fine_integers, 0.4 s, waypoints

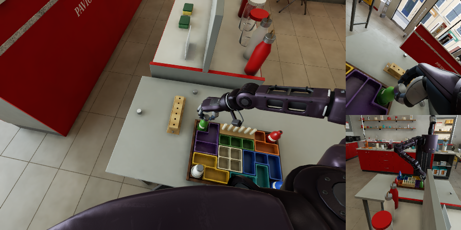R 396 -192 128, 0 -1 -100, 49 87 0, 18, tips 13 22 104, 20 53 105, 6 53 105, -9 36 47, -18 35 43. Base. Camera 115 -13 699, 48 -7 -88, -15 -99 0
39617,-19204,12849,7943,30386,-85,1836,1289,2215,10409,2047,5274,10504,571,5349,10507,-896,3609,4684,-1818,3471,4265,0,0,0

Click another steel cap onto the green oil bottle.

39576,-19169,12152,7962,30382,10,359,1375,3553,10026,1882,4608,10276,528,4588,10208,-869,3590,4695,-1777,3412,4293,28,50,-1
